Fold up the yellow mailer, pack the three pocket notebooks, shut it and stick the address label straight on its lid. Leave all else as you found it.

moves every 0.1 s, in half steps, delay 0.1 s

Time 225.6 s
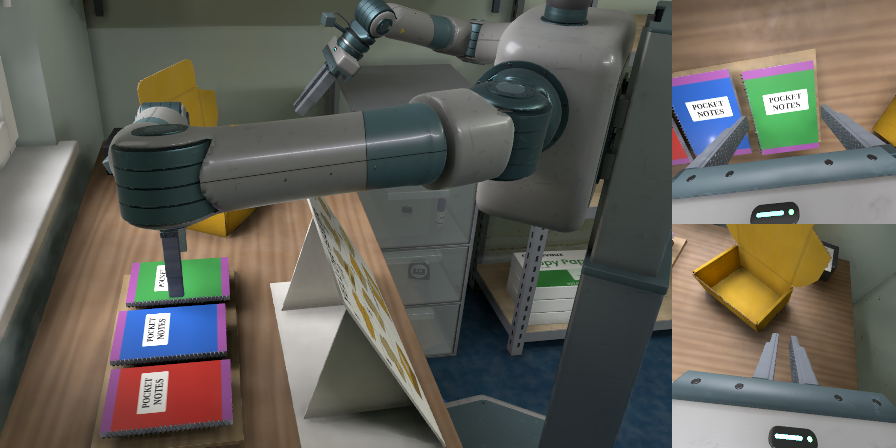C530 R478638610439579495483493598020e587608658 L431667488499600500485500599128e452581407

R512498439466502494500e498494501
R516494428460502492500e498494501
R518490418453504490500e498494501
R522484407447504486500e496492501
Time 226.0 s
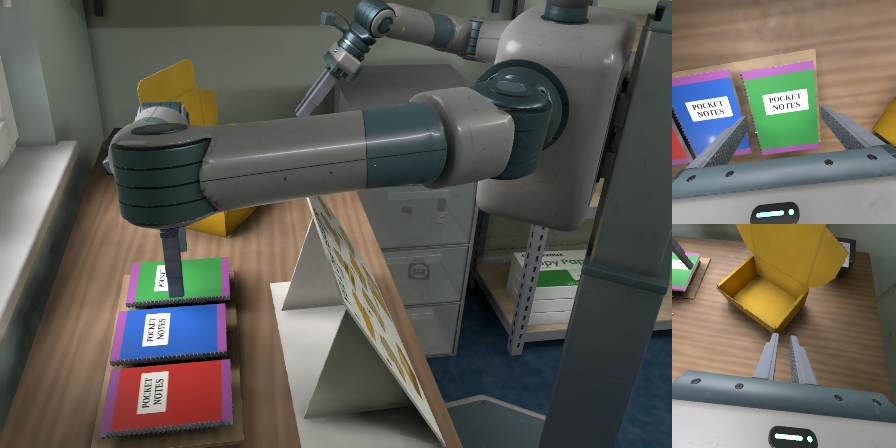C530 R479638601441579481484511598020e587607658 L431667488499600500485500599128e452580407

R525478402442506483500e496492501
R527468395434508479500e496490501
R530458392428510476500e498492501
R532446391425514471500e496488501
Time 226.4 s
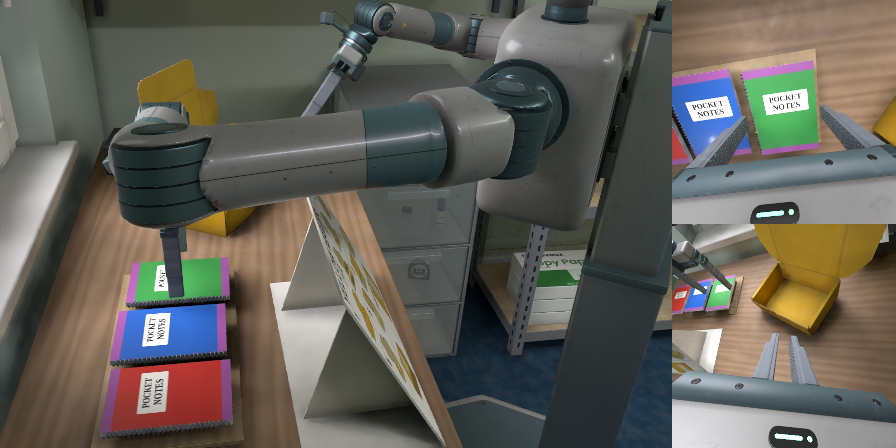C530 R482635586447574459491543590020e587605659 L431667488499600500485500599128e452580407

R532434391420516465500e497488503
R530420395416518461500e497486503
R526408403412520456500e501486504
R521398413408522451500e500488503
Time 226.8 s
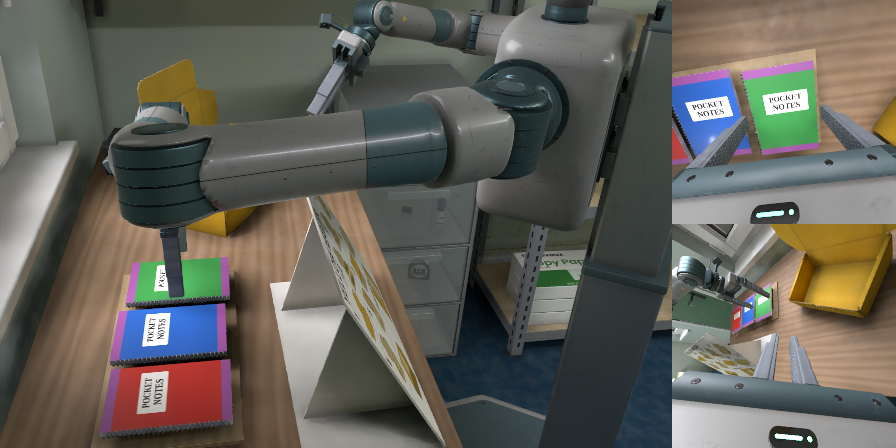C530 R487625569454560435509576564020e587603659 L431667488499600500485500599128e452580407

R514388426407526447500e503488503
R504382439405528441500e498486501
R494378455405528435500e500486503
R483380473406528433500e500488503
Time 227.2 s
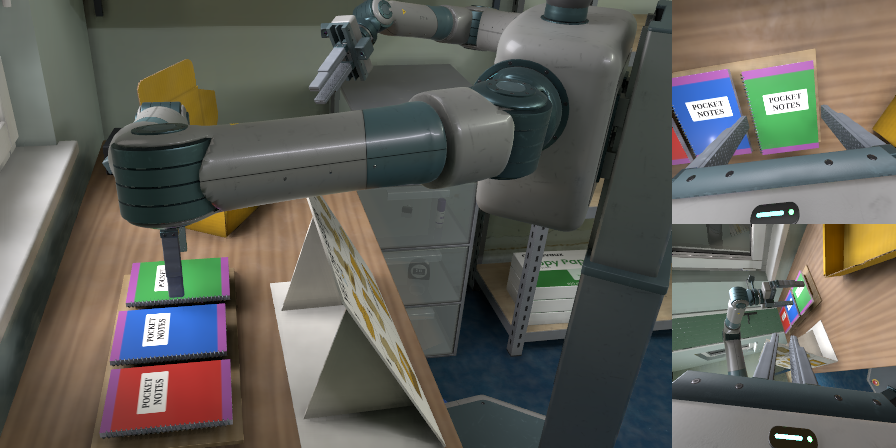C530 R489608557457535417539590517020e587600660 L431667488499600500485500599128e452580407

R471382490406530430500e498490501
R461390506406530427500e497492500
R453400521406530424500e497492500
R444414536408530423500e501494502
